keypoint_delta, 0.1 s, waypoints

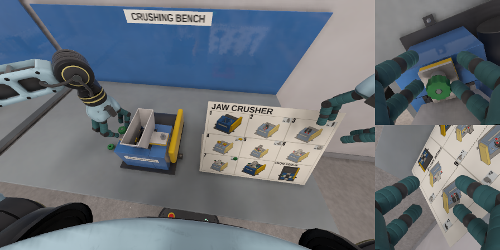R 355 234 174, 1 100 0, -42 0 91, 36, tips 19 -26 131, 19 26 131, -19 26 131, -19 -26 131. L -254 368 268, 0 100 0, 49 0 87, 39, tips 19 28 131, 19 -27 131, -19 -24 130, -19 23 129. Camera 548, 0 80 61, 100 0 0

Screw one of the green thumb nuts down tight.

R500500500502501496498501505t500500501i500500500m500500500r500501500 L498500488458500511541500489t500500500i500499500m500496501r500503500
